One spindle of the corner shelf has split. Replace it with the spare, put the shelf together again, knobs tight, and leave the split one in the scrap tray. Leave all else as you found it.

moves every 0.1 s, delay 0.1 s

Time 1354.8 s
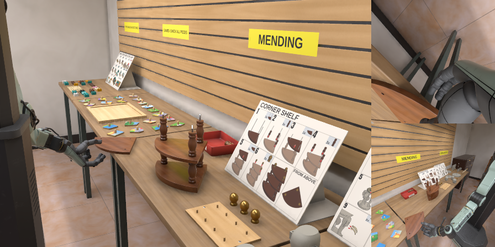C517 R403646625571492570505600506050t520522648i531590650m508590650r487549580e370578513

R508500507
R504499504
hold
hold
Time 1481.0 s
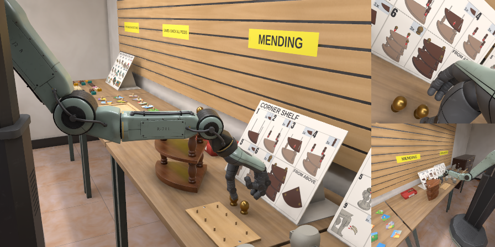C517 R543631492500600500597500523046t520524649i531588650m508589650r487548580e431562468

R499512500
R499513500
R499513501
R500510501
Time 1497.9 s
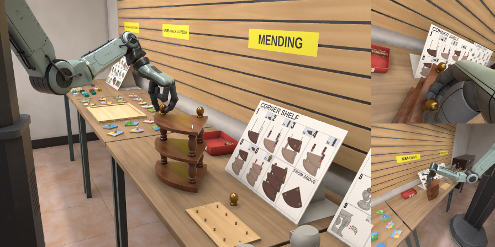C517 R477585574501600500595499470020t520537648i531574650m509576650r486552567e404545505

R499501500500517500500
R500501501500518501500
R500501501499518501500
R500501501499518501500
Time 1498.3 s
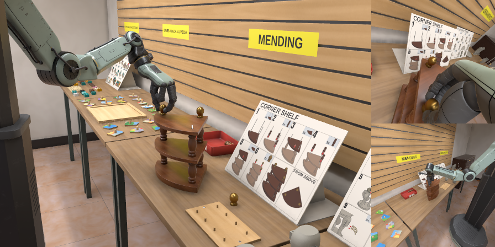C517 R477585574501600501583500445020t520537648i531574650m509576650r486552567e407540511

R500501501500518500500
R499501500500518500500
R499501500500518501500t503512497m499493497
R499501500500517501500
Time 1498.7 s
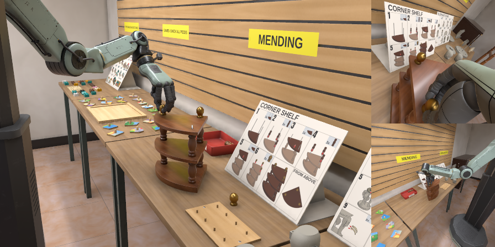C517 R477585574501600500564499424020t520537648i531575650m509576650r486552567e411534519

R499500500500514500500
R499500500500510500500t501514496i498492498
R499500500500505501500m500493497
hold
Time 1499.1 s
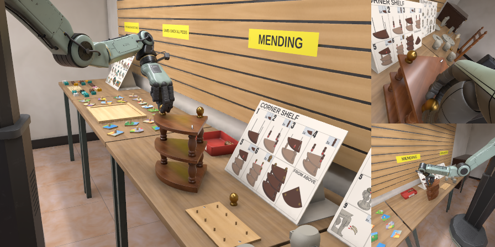C517 R478585574501600500549500413020t521537648i531575650m508575649r486552567e415528524

hold
R500501501t501510497i499494498m500495498
Rt500504499i500498499m500498499
Rt500499500i500501500m500501500
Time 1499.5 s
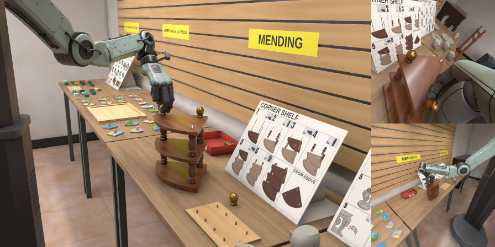C517 R478585574500600500548500412020t521537648i531575650m508576649r486552567e415527524

hold
Rt500499500i500501500m500501500
Rt500499500m500501500
Rt500497500i500503500m500503500
Rt500493500i499508500m500507500r500498503
Rt499490500i499512500m500511500r501497507
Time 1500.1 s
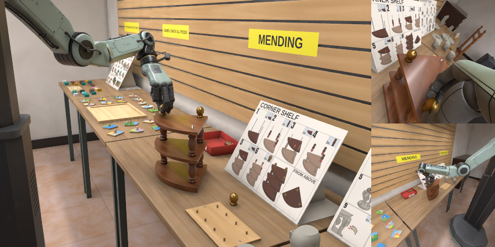C517 R477585574500600500549500413027t521534648i531579650m508579649r486552567e415527524

Ri500508500m500508500r501497508
Rr500498508
hold
Rr500500504
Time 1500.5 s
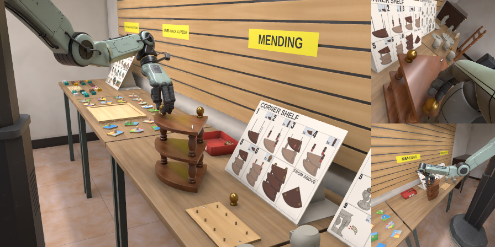C517 R477585574500600500549500413045t520525648i531588650m508588649r486548577e415527524

R500499499
R501498498500499500500
R501499498500492500500
R500500499500484500500
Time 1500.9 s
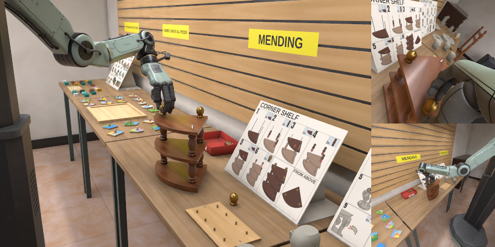C517 R478584573500600500551500414045t520524648i531588650m508588649r487548580e415528524

R499500500500474500500
R499500500500466499500
R500500499500464499500
R500500500500463500500
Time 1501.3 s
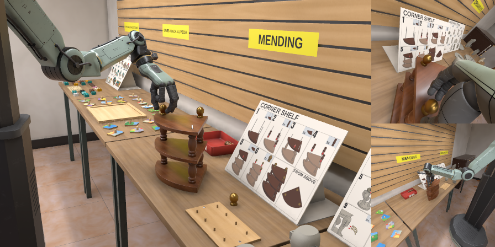C517 R478584573500600500582500443045t520524648i531588650m508588649r487548580e409537515

R500501500501463500500
R500501500501463500500
R500500500501464499500
R500500500501464499500
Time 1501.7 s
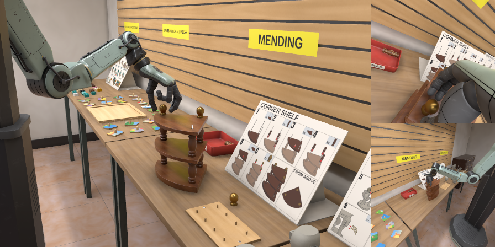C517 R478584574500600499600500497045t520524648i531588650m508588649r487548580e403547501

R500500499501465500500
R500500499501466500500
R500501499501467500500
R500501500501467501500
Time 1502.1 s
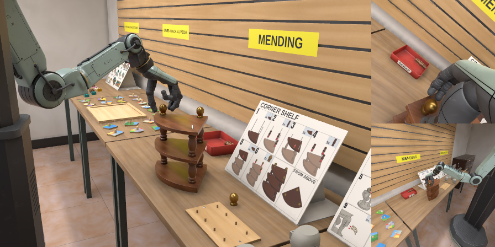C517 R478584573501600500587500549045t520524648i531588650m508588649r487548580e402551491

R500501500501468501500
R501500500501468501500
R501500500501468501500
R501500500500468501500
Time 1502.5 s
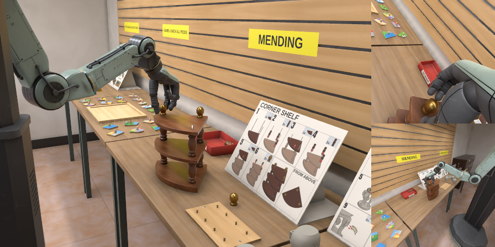C517 R478584573500600500553500585045t520524648i531588650m508588649r487548580e405551487

R500500500500467501500
R500500500501465501500
R500500500501463501500
R501500500500463501500
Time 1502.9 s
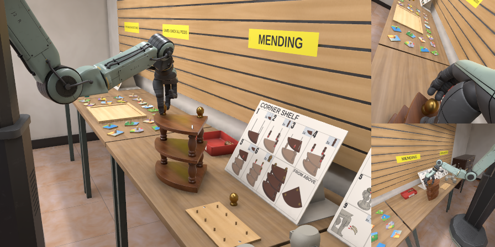C517 R477585573501600500503500600045t520524648i531588650m508588649r487548580e414547490

R501499501500463501500
R500499500499463501500
R500499500499463501500
R500499500500464501500
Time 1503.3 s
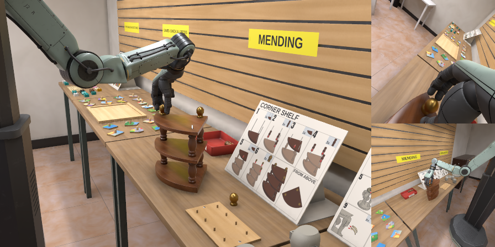C517 R478585573501600500448500585045t520524648i531588650m508588649r487548580e427538497

R500499500499465501500
R499499500499468501500
R499499501499472501500
R500499500499475501500
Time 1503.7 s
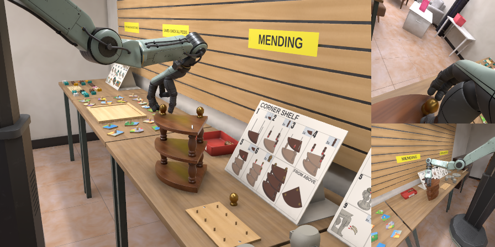C517 R478585573500600500412500548045t520524648i531588650m508588649r487548580e439523508

R500498500500478500500
R500498500500482500500
R500499500500490500500
hold
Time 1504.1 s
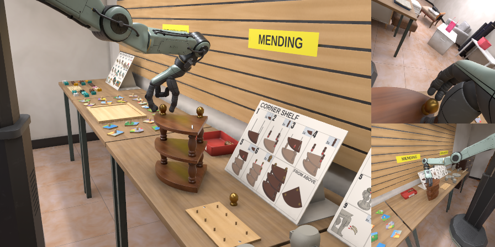C517 R478584573499600500402499519045t520524648i531588650m508588649r487548580e446508518

hold
hold
R499499499t500503500i500496500m500497500
Rt500507500i500493500m500494500
Rt500510500i500490500m500491500
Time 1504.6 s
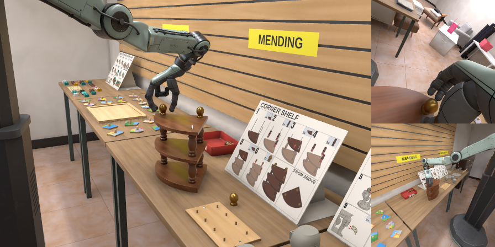C517 R478584573499600500402499518044t520525648i531588650m508588649r487548580e446508518

Rt500510500i500493500m500489500
Rt500503500i500495500m500496500
Rt500498500i500496500m500496500
Rt501510497i499494498m500496498r500500499
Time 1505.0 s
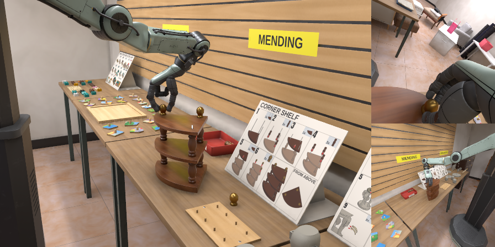C517 R478584573500600500402499518024t520534649i531578650m508577649r487548580e446508518

Rt503529490i498486495m499487495r500500496
Rt505543482i497480492m499481491
Rt505540483r500500496
Rr500500497
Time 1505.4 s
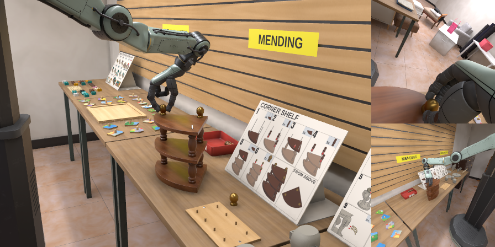C517 R478584573500600500402499518018t520537648i531574649m508574648r487549576e446508518

Rt504534486i497483494m499484493r500500497
R499499500500501500500t503528489i498486495m499487495r500501497
R499499500500504500500t502523492i498489497m499490496r500501497
R499500500500508500500t502519494i498491497m500492497r500501497
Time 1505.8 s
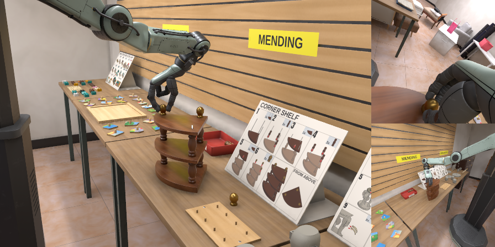C517 R478584573500600500402500519018t520537648i531574649m508575649r487549573e446508518

R498500499500513500500t501516496i498492498m500493498r500501497
R498500499500517500500t501514496i499492498m500494498r500501497
R499500499500519500500t501513496i499493498r500501498
R499500499500519500500i499495498m500495498r500501499
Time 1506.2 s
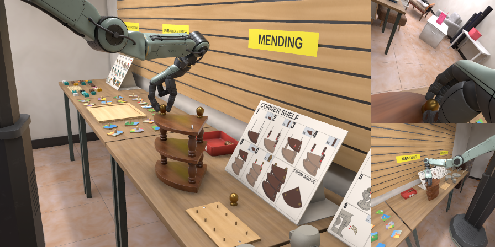C517 R478584573500600500407500537020t519536648i531574649m508575649r487550569e442517512

R499500500500518500500t502512497
R499500500500518500500t502515496i499494498m500494497
R499500499500519500500t503519495i498492498m500492497
R499500499500519500500t503521494
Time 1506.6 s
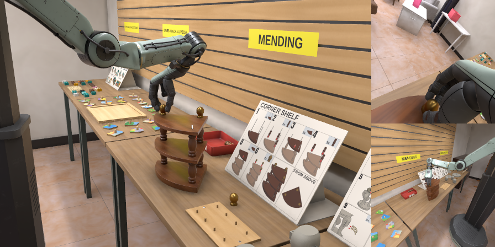C517 R478584573500600500421500561020t519536648i531574649m508575649r487551568e437527506

R499500500501519500500t503521493i498490497m499490496
R499500500501519500500t503520494m499491497
R499500500500518500500t503518495i499491498
R499500500500518500500t503517495i499492498m500492497
